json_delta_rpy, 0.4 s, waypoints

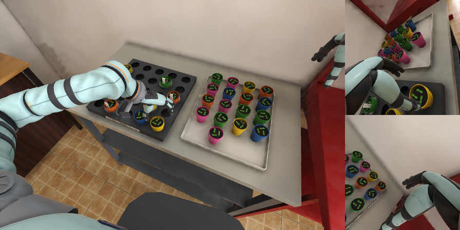R 505 -243 288, 0 0 -100, 100 0 0, 81, tips 13 -10 103, 18 89 104, 3 89 105. L 395 155 111, 0 0 -100, -58 82 0, 68, tips 12 1 104, 18 -79 105, 3 -80 105. Base. Head 15 50. Camera 106 21 550, 56 17 -81, 26 -97 -2

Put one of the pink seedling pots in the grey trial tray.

{"right": {"position": {"x": 0.4, "y": -0.6, "z": -0.3}}, "left": {"position": {"x": 2.8, "y": -78.1, "z": 27.9}, "rotation": {"roll": -0.1, "pitch": 0.1, "yaw": -0.1}, "thumb": {"thumb_x": 0.1, "thumb_y": 0.0, "thumb_z": 0.0}, "index": {"index_x": 0.0, "index_y": -0.2, "index_z": 0.0}, "middle": {"middle_x": 0.0, "middle_y": -0.2, "middle_z": 0.0}}}
